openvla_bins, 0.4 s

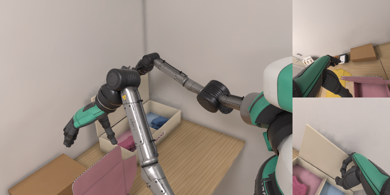R -82 -33 1361, -5 84 54, -82 -35 46, 36, tips 15 26 124, 19 30 85, 4 124 122, -9 31 70, -18 29 84. L -147 115 774, 3 86 50, 99 5 -14, 96, tips 15 12 123, 21 -106 124, 4 -106 125, -13 -107 122, -28 -104 102. Base. Camera 913, -3 -86 -50

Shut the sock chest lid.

149 147 121 149 112 153 95 128 128 128 128 129 124 128 128 128 128 129 127 128 128 124 128 128 128 128 128 128 255 128 128 128 128 128 128 128 128 128 128 128 128 128 128 128 128 128 128
